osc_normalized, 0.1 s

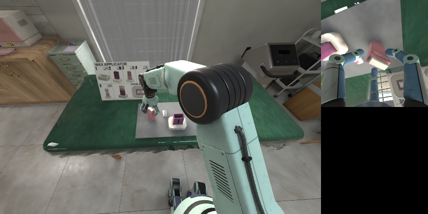R 448 331 891, 0 1 -100, 60 80 1, 58, tips 0 -37 147, 33 19 147, -32 19 147. Base. Camera 49 220 1464, 60 8 -79, 13 -99 0

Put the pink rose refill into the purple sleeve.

[-0.004, -0.002, -0.007, 0.000, 0.000, 0.000, 0.17, 0.000, 0.000, 0.000, 0.000, 0.000, 0.000, 0.000, 0.000, 0.000, 0.000, 0.000, 0.000]
